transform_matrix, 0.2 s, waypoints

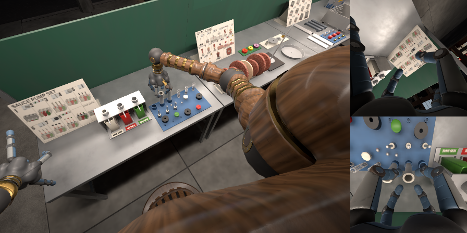R 748 -274 969, 0 0 -100, 68 73 0, 54, tips 0 -36 179, 36 0 179, 0 37 179, -37 0 179. L 570 440 1082, 75 2 -66, -3 100 0, 57, tips 0 39 179, 146 0 158, 0 -38 179, -145 0 158. Base. Camera 96 -31 1772, 45 -25 -86, -48 -88 0
right matrix: -0.732 0.681 -0.002 0.748 0.681 0.732 0.000 -0.274 0.001 -0.001 -1.000 0.969; gripper: 0.054; thumb: 0.000 -0.036 0.179; index: 0.036 0.000 0.179; middle: 0.000 0.037 0.179; ring: -0.037 0.000 0.179
left matrix: -0.659 -0.027 0.752 0.570 -0.019 1.000 0.019 0.440 -0.752 -0.002 -0.659 1.082; gripper: 0.057; thumb: 0.000 0.039 0.179; index: 0.146 0.000 0.158; middle: 0.000 -0.038 0.179; ring: -0.145 0.000 0.158
base: 0.000 0.000 0.000

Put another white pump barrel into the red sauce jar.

right matrix: -0.732 0.682 0.000 0.748 0.682 0.732 0.001 -0.273 0.000 0.001 -1.000 0.940; gripper: 0.040; thumb: 0.000 -0.029 0.179; index: 0.029 0.000 0.179; middle: 0.000 0.029 0.179; ring: -0.029 0.000 0.179
left matrix: -0.656 -0.026 0.755 0.570 -0.017 1.000 0.020 0.439 -0.755 0.000 -0.656 1.082; gripper: 0.058; middle: 0.000 -0.039 0.179; ring: -0.146 0.000 0.158
